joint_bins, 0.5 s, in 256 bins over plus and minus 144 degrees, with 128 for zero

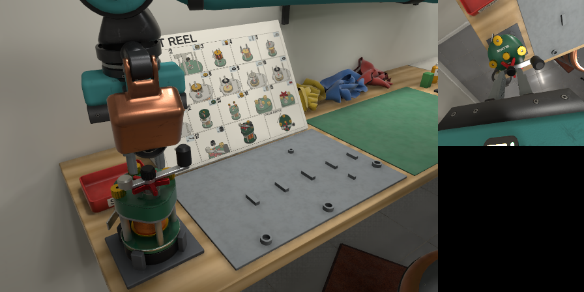R joints -25 20 70 0 90 -102, 784 337 177, 0 0 -100, -80 -60 0, 25. Camera 579 667 409, 26 -83 -49, -96 -29 -2

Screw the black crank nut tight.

128 128 129 128 127 94 57
